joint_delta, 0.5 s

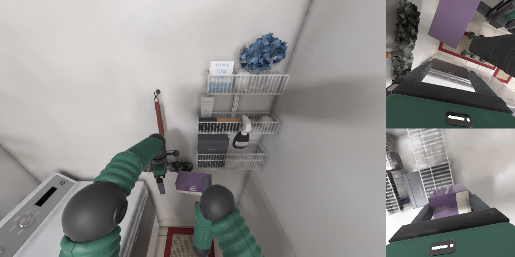R joints -28 55 7 130 40 -98 88, 555 -72 1196, 99 -15 1, 1 -1 -100, 86. L joints -8 28 -4 84 2 68 -81, 539 156 1265, 0 0 -100, -100 -10 0, 110. Torso joints 857. Base. Head 0 33. Camera 124 2 1864, 84 0 -55, 0 -100 0

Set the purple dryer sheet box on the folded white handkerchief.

R503570487454361488500495 L418583520370495546603500 B500500500
